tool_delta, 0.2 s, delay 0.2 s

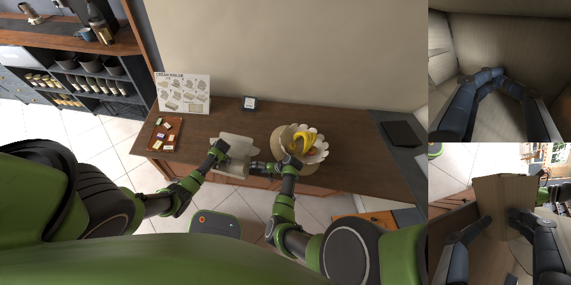R 236 855 328, -85 47 23, -45 -88 12, 27, tips 0 -22 145, 12 22 146, -12 23 146. L 88 908 387, 48 88 -2, -85 47 22, 0, tips 0 -3 139, 12 -2 144, -12 0 144. Base. Camera 925, 0 86 51, 100 0 0

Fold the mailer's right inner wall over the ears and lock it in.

R500516517527500500503t500499500i500503500m500500500 L502503503499500500500t500483488i500520489m500519489 B500500500
